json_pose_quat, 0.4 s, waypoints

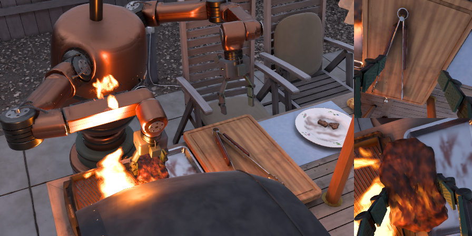R 446 -386 122, -19 18 -96, 70 71 0, 86. L 664 -81 217, 21 -20 -96, 69 72 0, 102. Camera 904 -1222 1064, -31 73 -62, 93 38 -2
{"right": {"position": [0.446, -0.386, 0.122], "rotation": [0.124, -0.375, -0.917, -0.049], "gripper": 0.086}, "left": {"position": [0.664, -0.081, 0.217], "rotation": [0.134, 0.370, 0.918, -0.053], "gripper": 0.102}}

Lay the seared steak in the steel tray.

{"right": {"position": [0.514, -0.323, 0.085], "rotation": [0.121, -0.374, -0.918, -0.050], "gripper": 0.083}, "left": {"position": [0.664, -0.079, 0.216]}}
